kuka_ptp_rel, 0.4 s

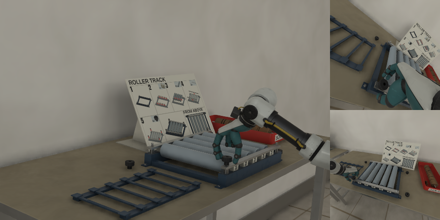R joints 15 -4 103 -17 -83 19, 502 -250 91, -1 0 -100, 92 -38 -1, 47, tips 15 16 124, 24 78 125, 6 78 125, -10 40 66, -21 39 59. Torso joints 428. Base. Camera 90 1221 532, 39 -90 -19, -91 -40 5

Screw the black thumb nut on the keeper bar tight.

PTP_REL {A1 -0.08, A2 11.56, A3 2.61, A4 29.27, A5 -1.43, A6 -23.35}
GRIP(47.3)
